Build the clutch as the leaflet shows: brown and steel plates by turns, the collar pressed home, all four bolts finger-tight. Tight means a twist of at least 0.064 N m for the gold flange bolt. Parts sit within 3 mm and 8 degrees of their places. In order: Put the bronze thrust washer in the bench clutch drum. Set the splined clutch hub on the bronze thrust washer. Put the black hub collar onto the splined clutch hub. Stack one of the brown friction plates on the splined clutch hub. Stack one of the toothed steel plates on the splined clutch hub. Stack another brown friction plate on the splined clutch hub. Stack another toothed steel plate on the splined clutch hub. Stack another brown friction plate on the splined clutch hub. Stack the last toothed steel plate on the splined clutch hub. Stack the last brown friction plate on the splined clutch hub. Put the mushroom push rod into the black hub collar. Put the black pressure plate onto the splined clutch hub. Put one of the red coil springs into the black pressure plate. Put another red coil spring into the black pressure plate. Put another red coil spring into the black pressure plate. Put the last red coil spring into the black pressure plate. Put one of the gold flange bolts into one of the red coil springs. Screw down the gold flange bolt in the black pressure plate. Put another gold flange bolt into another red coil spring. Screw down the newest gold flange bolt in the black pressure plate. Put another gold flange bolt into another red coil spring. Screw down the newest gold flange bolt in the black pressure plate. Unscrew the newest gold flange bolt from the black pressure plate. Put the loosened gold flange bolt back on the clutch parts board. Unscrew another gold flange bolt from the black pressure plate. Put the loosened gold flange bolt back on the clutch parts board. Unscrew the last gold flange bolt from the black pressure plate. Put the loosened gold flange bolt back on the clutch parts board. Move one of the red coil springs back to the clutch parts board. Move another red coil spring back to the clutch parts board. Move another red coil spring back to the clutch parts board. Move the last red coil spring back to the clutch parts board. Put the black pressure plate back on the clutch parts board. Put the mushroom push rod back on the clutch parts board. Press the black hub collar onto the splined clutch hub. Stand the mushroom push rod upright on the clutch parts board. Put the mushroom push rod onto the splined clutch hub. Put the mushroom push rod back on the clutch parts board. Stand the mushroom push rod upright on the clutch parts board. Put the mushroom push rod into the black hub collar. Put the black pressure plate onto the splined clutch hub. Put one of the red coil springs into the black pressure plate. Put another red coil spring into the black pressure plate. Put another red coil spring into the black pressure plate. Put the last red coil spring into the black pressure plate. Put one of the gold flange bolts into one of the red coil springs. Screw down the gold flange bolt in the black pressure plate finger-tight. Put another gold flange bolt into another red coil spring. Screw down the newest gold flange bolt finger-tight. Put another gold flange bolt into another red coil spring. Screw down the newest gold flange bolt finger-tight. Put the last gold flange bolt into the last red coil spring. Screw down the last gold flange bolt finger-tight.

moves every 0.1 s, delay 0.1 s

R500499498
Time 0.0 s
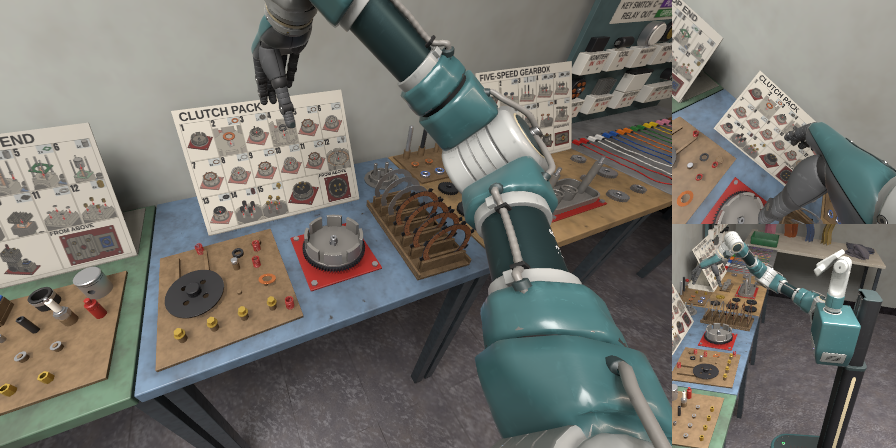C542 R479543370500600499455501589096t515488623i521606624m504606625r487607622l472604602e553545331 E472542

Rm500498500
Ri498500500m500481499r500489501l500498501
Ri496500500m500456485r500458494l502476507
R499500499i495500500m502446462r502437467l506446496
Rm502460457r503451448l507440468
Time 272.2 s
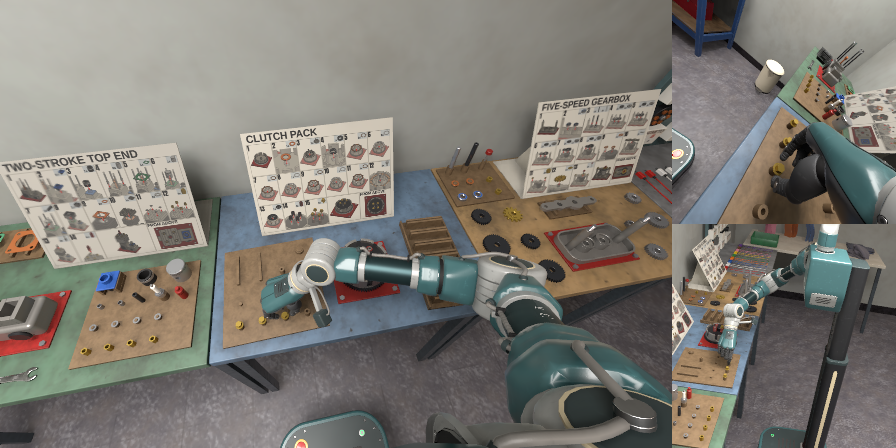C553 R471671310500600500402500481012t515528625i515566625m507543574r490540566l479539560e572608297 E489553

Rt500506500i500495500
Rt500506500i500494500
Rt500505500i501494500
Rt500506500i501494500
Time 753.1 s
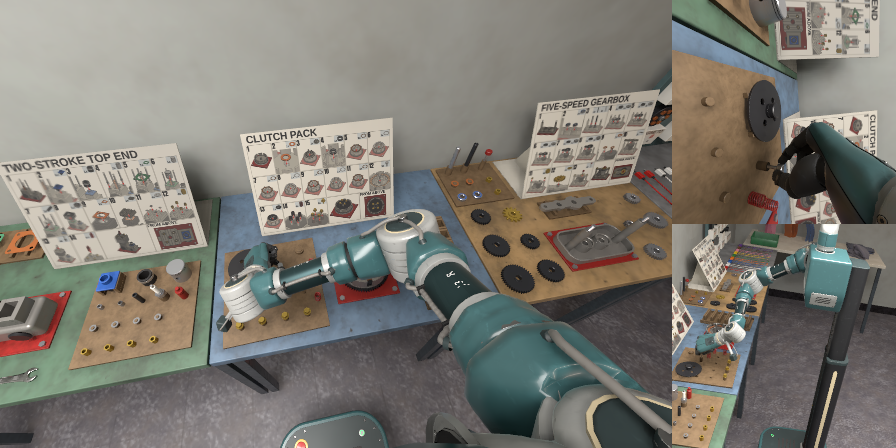C553 R465668341549578539437500578002t516535624i516559625m507545564r490543557l478542551e534598311 E489553

hold
hold
R500500499
hold
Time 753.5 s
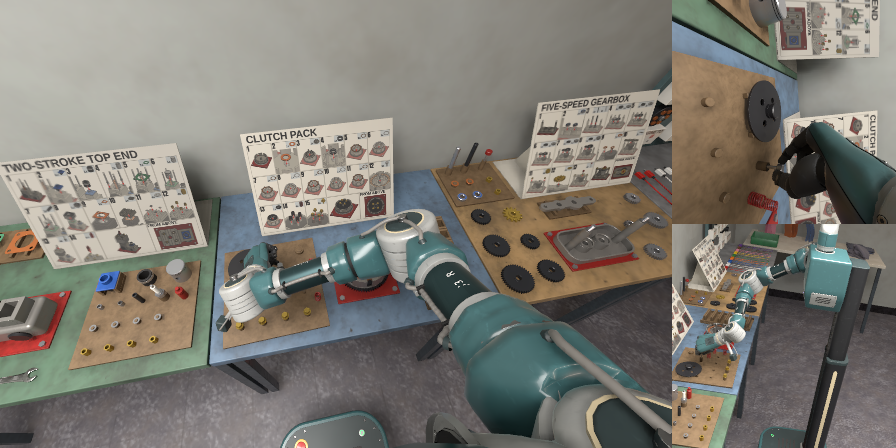C553 R465668341549578539437500578002t516535624i516559625m507545564r490543557l478542551e534598311 E489553

hold
hold
R500500500
hold
hold
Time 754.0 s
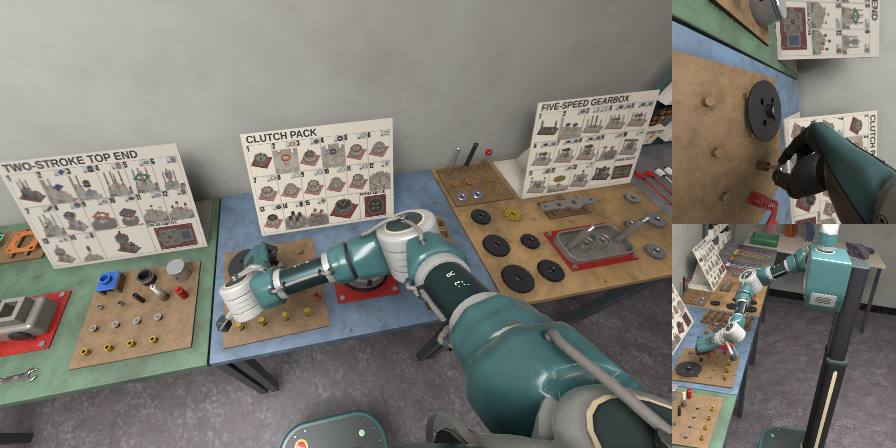C553 R465668341549578539437500578002t516535624i516559625m507545564r490543557l478542551e534598311 E489553

R500500499
R500501499
hold
R499500499
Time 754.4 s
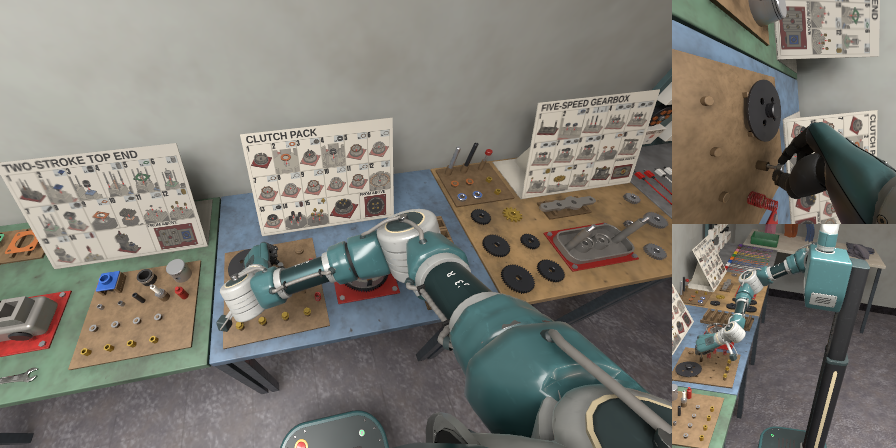C553 R465668341549578539437500578002t515535624i516559625m507545564r490543557l478542551e534598311 E489553

hold
R500500499
hold
hold
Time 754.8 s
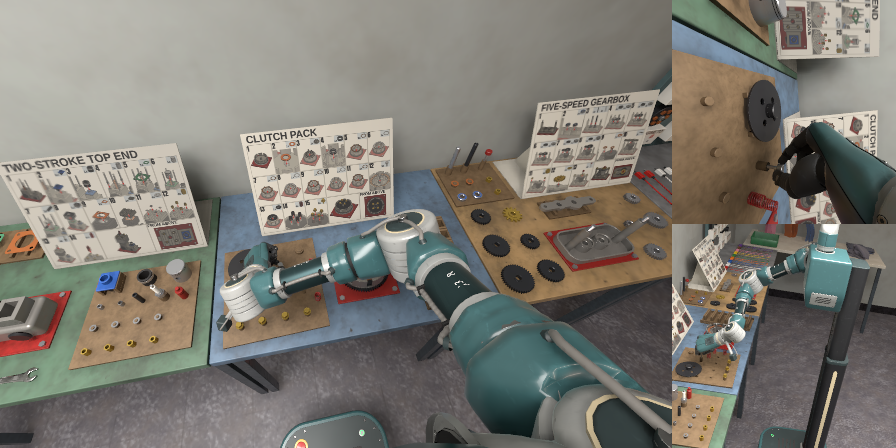C553 R465668341549578539437500578002t515535624i516559625m507545564r490543557l478542551e534598311 E489553

hold
R500499500
R500498500
hold
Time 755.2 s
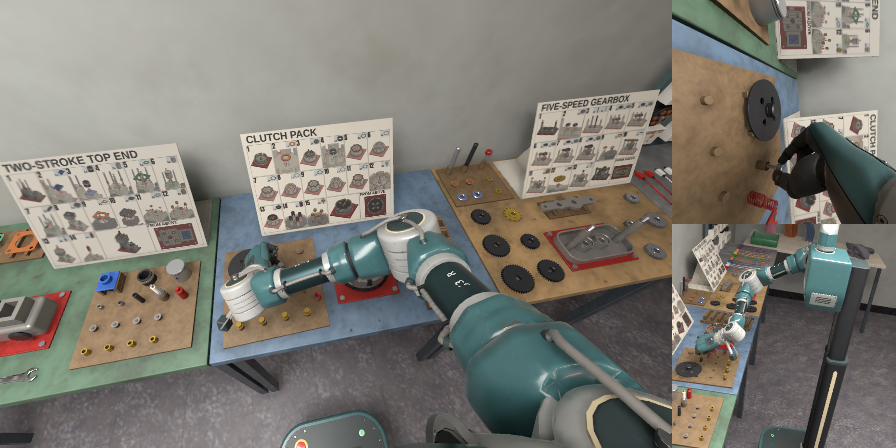C553 R466668341549578539437500578002t516535624i516559625m507545564r490543557l478542551e534598311 E489553

hold
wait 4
R499500498t499508497m500500499r500500499l500500499
hold
R500501499
